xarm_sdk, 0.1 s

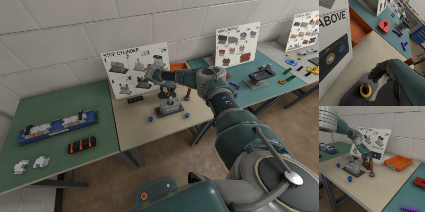R 630 -271 46, -1 0 -100, 0 -100 0, 44, tips 15 17 124, 23 76 125, 6 76 126, -10 40 66, -21 39 60. Base. Head -20 55. Camera 122 -28 671, 54 -20 -82, -34 -94 0
arm.set_servo_cartesian([629.7, -270.6, 45.7, 179.8, 0.5, 0.0])
arm.set_gripper_position(393)
arm.move_thumb(14.6, 16.7, 124.3)
arm.move_index(23.3, 76.3, 125.4)
arm.move_middle(6.5, 75.9, 125.5)
arm.move_ring(-9.9, 39.9, 66.1)
arm.move_little(-21.4, 39.5, 59.6)
base.move(0.0, 0.0, 0.0)
head.move(-20.1, 54.9)

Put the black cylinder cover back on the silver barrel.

arm.set_servo_cartesian([629.7, -271.7, 25.4, 179.8, 0.5, 0.0])
arm.move_thumb(14.6, 16.8, 124.3)
arm.move_index(23.3, 76.3, 125.5)
arm.move_middle(6.5, 76.0, 125.6)
arm.move_ring(-9.9, 39.9, 66.0)
arm.move_little(-21.0, 39.5, 59.3)
base.move(0.0, -0.1, 0.0)
